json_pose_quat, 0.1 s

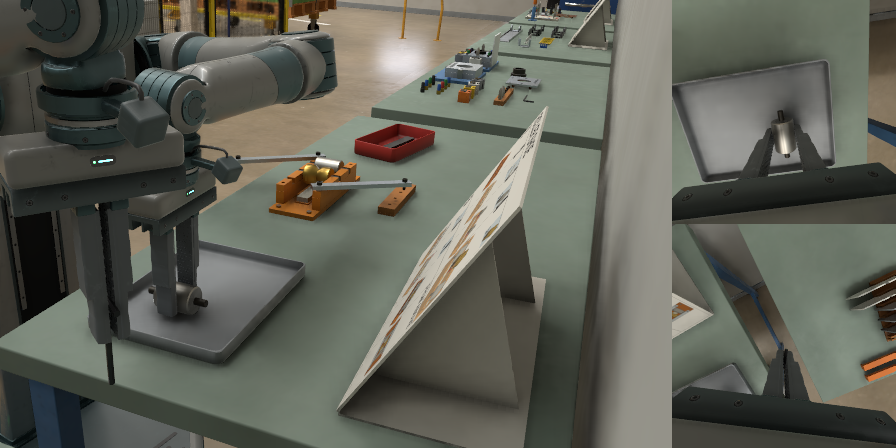R 694 -420 155, 0 0 -100, -39 -92 0, 4. L 535 -188 22, -1 0 -100, 21 -98 -1, 37. Base. Camera 1110 -740 467, -48 78 -39, 84 54 5
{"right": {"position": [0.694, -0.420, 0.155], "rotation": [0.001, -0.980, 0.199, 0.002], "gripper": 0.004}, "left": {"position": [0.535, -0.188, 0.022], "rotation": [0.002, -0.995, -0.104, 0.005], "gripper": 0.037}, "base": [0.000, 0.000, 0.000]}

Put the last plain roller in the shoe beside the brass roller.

{"right": {"position": [0.694, -0.420, 0.156], "gripper": 0.000}, "left": {"position": [0.534, -0.188, 0.046], "rotation": [0.001, -0.995, -0.103, 0.004], "gripper": 0.001}}
